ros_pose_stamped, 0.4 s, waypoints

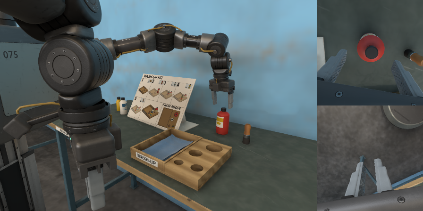R 419 -199 178, 0 0 -100, -70 71 0, 18. L 654 524 154, 11 12 -99, 75 -66 0, 80. Base. Camera 588 -426 401, -25 93 -27, 97 25 -2
right_pose: {position: {x: 0.4189, y: -0.1991, z: 0.1783}, orientation: {x: 0.380, y: -0.925, z: 0.000, w: 0.002}}
right_gripper: {position: 0.0175}
left_pose: {position: {x: 0.6538, y: 0.5236, z: 0.1541}, orientation: {x: -0.907, y: -0.413, z: -0.076, w: 0.034}}
left_gripper: {position: 0.0801}
base: {forward: 0.0000, left: 0.0000, turn_left: 0.000}

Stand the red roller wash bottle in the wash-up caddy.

right_pose: {position: {x: 0.4189, y: -0.1986, z: 0.1784}, orientation: {x: 0.380, y: -0.925, z: 0.001, w: 0.002}}
left_pose: {position: {x: 0.6641, y: 0.5328, z: 0.0675}, orientation: {x: -0.907, y: -0.413, z: -0.076, w: 0.034}}
